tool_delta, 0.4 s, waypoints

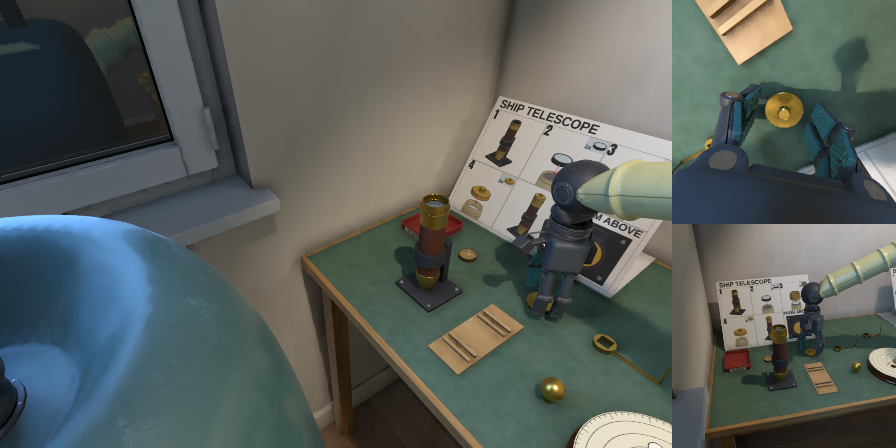R 363 554 521, -1 100 -1, 23 1 97, 67. Base. Camera 1362, -3 58 81, 100 5 0

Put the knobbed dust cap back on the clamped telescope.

R501500507500500500500 B500500500
